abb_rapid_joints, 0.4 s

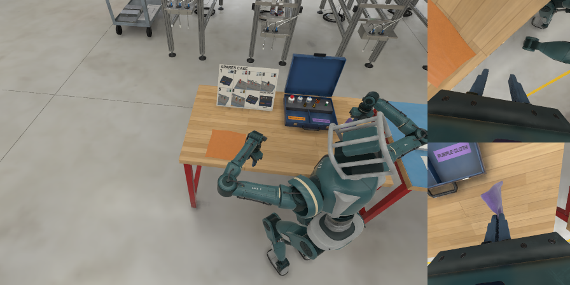R joints 103 96 -86 116 96 -106 55, 314 -457 180, 0 0 -100, -57 -82 0, 3. L joints 94 56 -89 118 94 -93 -27, 399 223 127, 0 0 -100, -100 -3 0, 45. Torso joints 332. Base. Camera -191 758 1272, 55 -28 -79, -45 -89 0
T_ROB_R: MoveAbsJ [103.2,96.0,-86.3,115.6,96.3,-105.8,55.3], vmax, fine, tool0;
T_ROB_R: g_MoveTo 3.3;
T_ROB_L: MoveAbsJ [93.9,56.5,-89.2,117.7,94.0,-92.5,-26.9], vmax, fine, tool0;
T_ROB_L: g_MoveTo 44.9;
Set_torso [331.6];
Set_base [0.0,0.0,0.0];

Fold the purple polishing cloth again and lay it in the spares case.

T_ROB_R: MoveAbsJ [101.2,93.3,-85.8,103.0,92.7,-105.1,44.7], vmax, fine, tool0;
T_ROB_R: g_MoveTo 3.7;
Set_base [0.1,0.1,0.0];
